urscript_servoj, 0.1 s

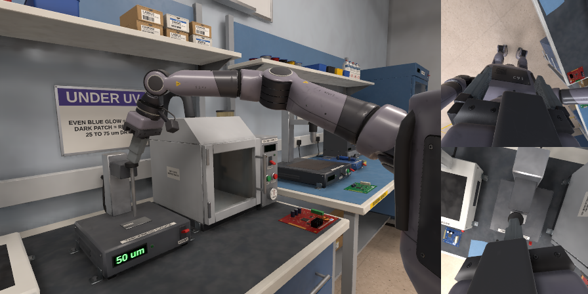R joints -54 138 46 53 -68 69 -156, 617 -479 261, 41 -14 -90, -35 -94 -1, 0. L joints 158 -2 -104 56 -23 115 -115, 279 -2 505, 0 0 -100, 0 -100 0, 94. Torso joints 379. Camera 368 177 365, 3 -99 -12, -100 -2 -3
servoj([-0.9363, 2.4083, 0.8053, 0.9257, -1.1941, 1.1976, -2.7283]) # right
rq_move(255) # right
servoj([2.7600, -0.0277, -1.8117, 0.9719, -0.4041, 2.0109, -2.0077]) # left
rq_move(0) # left
set_torso([0.379])

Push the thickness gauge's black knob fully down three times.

servoj([-0.9520, 2.3918, 0.7867, 0.9618, -1.2004, 1.1538, -2.7095]) # right
servoj([2.7590, -0.0316, -1.8120, 0.9652, -0.4046, 2.0142, -2.0093]) # left
